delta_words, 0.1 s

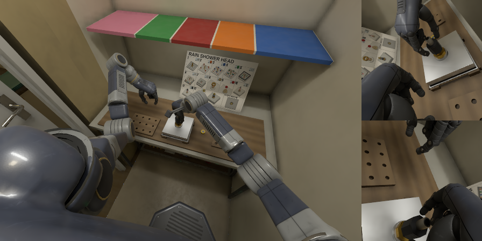R -12 568 453, 0 100 0, -49 0 87, 28, tips 15 17 124, 15 77 125, 6 44 75, -10 41 66, -21 39 59. L -161 533 529, 0 100 0, -100 0 8, 20, tips 15 -22 124, 15 -72 125, 6 -43 74, -10 -40 66, -21 -39 60. Camera 689, 0 80 61, 100 0 0

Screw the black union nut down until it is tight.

R right 0 tipaway 0 close 1t500500500i500500500m500500499r500500500l500500500 L right 0 close 1t500501500i500500500m500500500r500500501l500500500
